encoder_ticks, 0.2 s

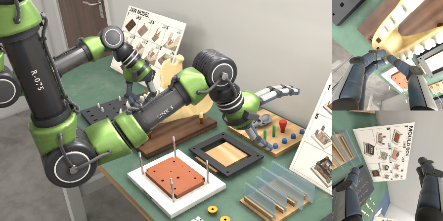R joints 12 -2 115 -3 -91 -5, 586 -335 262, 86 -18 -48, 49 -1 87, 126, tips 0 -75 146, 12 74 147, -12 74 147. L joints -4 -4 107 25 -72 139, 485 148 149, 0 0 -100, 72 -69 0, 0, tips 0 7 144, 12 -12 146, -12 -9 144. Torso joints 827. Base. Camera -93 -938 809, 46 74 -49, 82 -57 -10
2186,2026,3353,2012,1009,1996,126,0,-75,146,12,74,147,-12,74,147,2003,2004,3264,2338,1227,3628,0,0,7,144,12,-12,146,-12,-9,144,827,0,0,2048

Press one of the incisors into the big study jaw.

2185,2028,3351,2011,1008,1996,126,0,-75,146,12,74,147,-12,74,147,2002,2005,3260,2337,1229,3629,0,0,7,144,12,-12,146,-12,-7,143,827,0,0,2048
